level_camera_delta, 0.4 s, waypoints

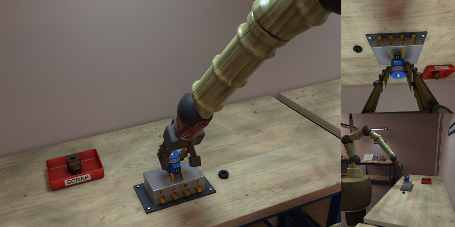R -26 599 873, -22 82 53, -93 -1 -37, 45. Camera 720, -2 46 89, 100 5 0

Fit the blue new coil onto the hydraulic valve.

R501509501500501500487
